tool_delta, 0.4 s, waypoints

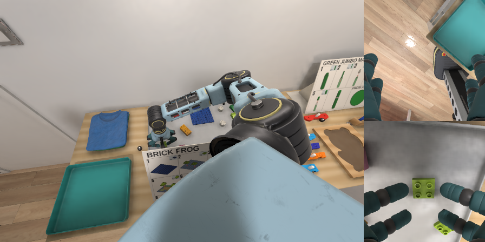R -95 647 317, 0 100 0, -97 0 -24, 31, tips 19 -24 109, 19 24 109, -19 24 109, -19 -23 109. L -527 306 -56, 0 100 0, 67 0 74, 112, tips 19 66 131, 19 -66 131, -19 -66 131, -19 66 131. Base. Head -48 55. Camera 676, 0 82 57, 100 0 0

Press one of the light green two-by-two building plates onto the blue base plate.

R499498528500500501499t500501500i500500500m500500500r500500500 L500500500500500500500 B500500500
